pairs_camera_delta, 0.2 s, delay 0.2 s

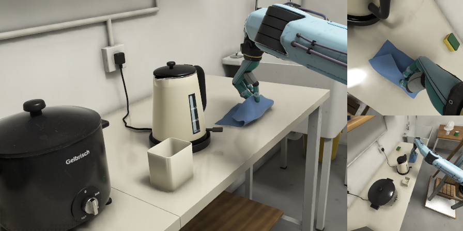R 264 -52 1208, 45 89 10, -74 31 60, 0, tips 16 35 124, 20 47 125, 4 47 125, -12 47 122, -28 49 110. Camera 1276, -7 -93 -36

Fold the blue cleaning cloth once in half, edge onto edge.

position x=-33 y=+6 z=+15 rotation rx=+1.9 ry=-1.2 rz=+2.8 thumb thumb_x=+0 thumb_y=+9 thumb_z=-3 index index_x=+0 index_y=-7 index_z=-2 middle middle_x=+0 middle_y=-4 middle_z=-2 ring ring_x=+0 ring_y=+1 ring_z=+0 little little_x=+0 little_y=+0 little_z=+0
